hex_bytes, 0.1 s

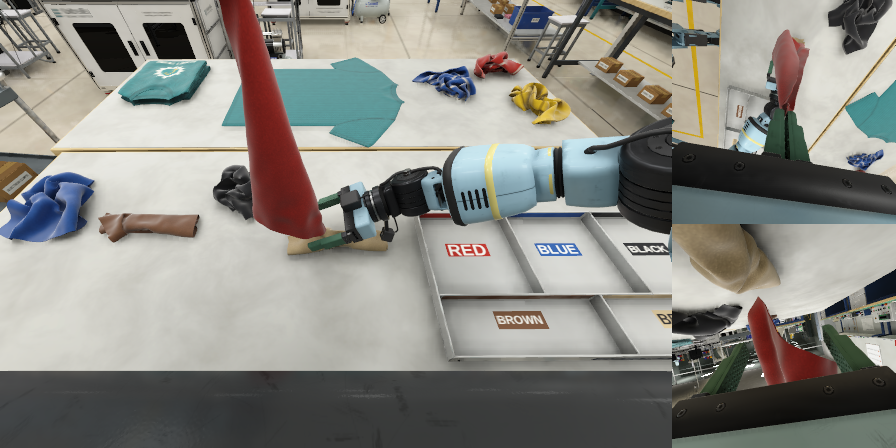R -45 435 335, -91 41 -6, 7 0 -100, 90. L -100 27 324, 20 98 2, -11 0 99, 2. Base. Head 0 52. Camera 1360, 0 79 62, 100 0 0

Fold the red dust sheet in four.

800800800800800800412800800800800800800FFF800800800800800
